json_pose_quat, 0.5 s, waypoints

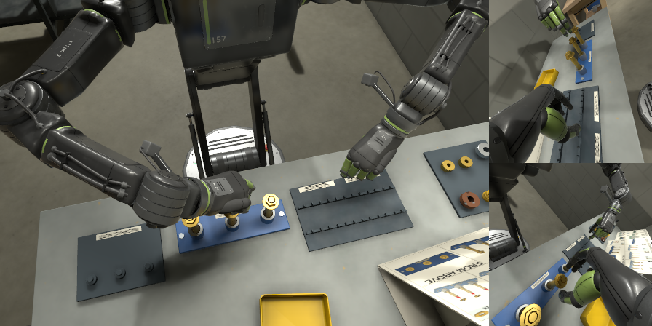R 458 -107 174, 0 0 -100, -33 95 0, 46, tips 15 16 125, 24 77 125, 6 78 126, -10 41 66, -21 39 60. L 420 204 123, 0 0 -100, -50 87 0, 19, tips 15 -23 124, 15 -71 125, 6 -43 74, -10 -40 65, -21 -39 60. Base. Camera 693 -129 786, -46 12 -88, 23 97 1
{"right": {"position": [0.458, -0.107, 0.174], "rotation": [0.000, 0.165, -0.986, 0.000], "gripper": 0.046, "thumb": [0.015, 0.016, 0.125], "index": [0.024, 0.077, 0.125], "middle": [0.006, 0.078, 0.126], "ring": [-0.010, 0.041, 0.066], "little": [-0.021, 0.039, 0.060]}, "left": {"position": [0.420, 0.204, 0.123], "rotation": [0.001, -0.259, 0.966, 0.001], "gripper": 0.019, "thumb": [0.015, -0.023, 0.124], "index": [0.015, -0.071, 0.125], "middle": [0.006, -0.043, 0.074], "ring": [-0.010, -0.040, 0.065], "little": [-0.021, -0.039, 0.060]}, "base": [0.000, 0.000, 0.000]}

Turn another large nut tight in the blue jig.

{"right": {"position": [0.457, -0.097, 0.144], "rotation": [0.002, 0.323, -0.946, 0.000], "gripper": 0.047, "thumb": [0.015, 0.017, 0.125], "index": [0.024, 0.076, 0.126]}, "left": {"position": [0.420, 0.205, 0.123], "middle": [0.006, -0.044, 0.074]}, "base": [0.000, 0.000, -0.001]}
